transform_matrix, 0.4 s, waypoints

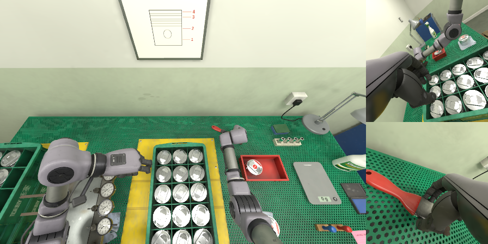R 618 -328 33, 0 -1 -100, 83 -55 1, 46, tips 15 16 124, 23 77 125, 5 77 125, -12 41 57, -27 39 53. L 331 150 333, 5 -17 -98, -26 95 -18, 28, tips 15 -26 125, 22 -69 125, 5 -68 125, -11 -40 66, -27 -38 59. Base. Head 0 58. Camera 229 0 829, 53 0 -85, 0 -100 0
right matrix: 0.552 0.834 0.005 0.618 0.834 -0.552 -0.005 -0.328 -0.002 0.007 -1.000 0.033; gripper: 0.046; thumb: 0.015 0.016 0.124; index: 0.023 0.077 0.125; middle: 0.005 0.077 0.125; ring: -0.012 0.041 0.057; little: -0.027 0.039 0.053
left matrix: -0.965 -0.257 0.049 0.331 -0.262 0.950 -0.169 0.150 -0.003 -0.175 -0.984 0.333; gripper: 0.028; thumb: 0.015 -0.026 0.125; index: 0.022 -0.069 0.125; middle: 0.005 -0.068 0.125; ring: -0.011 -0.040 0.066; little: -0.027 -0.038 0.059
base: 0.000 0.000 0.000
head: -0.002 1.013

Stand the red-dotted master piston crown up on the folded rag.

right matrix: 0.357 0.934 0.005 0.605 0.934 -0.357 0.003 -0.321 0.004 0.004 -1.000 0.037; gripper: 0.031; thumb: 0.016 0.030 0.122; index: 0.022 0.069 0.124; middle: 0.005 0.069 0.124; ring: -0.011 0.041 0.057; little: -0.027 0.039 0.051
left matrix: -0.965 -0.257 0.049 0.330 -0.262 0.950 -0.168 0.150 -0.003 -0.175 -0.985 0.333; thumb: 0.015 -0.026 0.124; index: 0.023 -0.069 0.125; ring: -0.011 -0.040 0.065
head: 0.001 1.012
